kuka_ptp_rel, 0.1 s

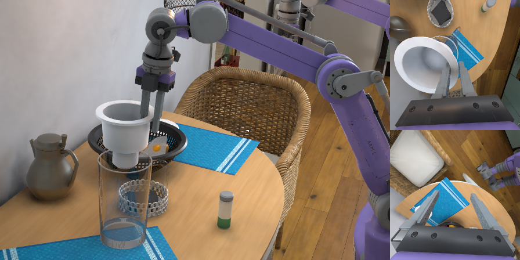R joints 29 -1 76 5 81 -72, 351 -369 1045, 0 0 -100, -68 73 0, 80. L joints 19 22 61 4 76 70, 501 348 1073, 7 1 -100, -100 0 -7, 19. Torso joints 218. Camera -39 1622 1680, 29 -87 -41, -94 -35 7

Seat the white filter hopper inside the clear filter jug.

L: PTP_REL {A1 -0.02, A2 -0.43, A3 1.67, A4 0.00, A5 0.01, A6 0.02}
L: GRIP(13.3)
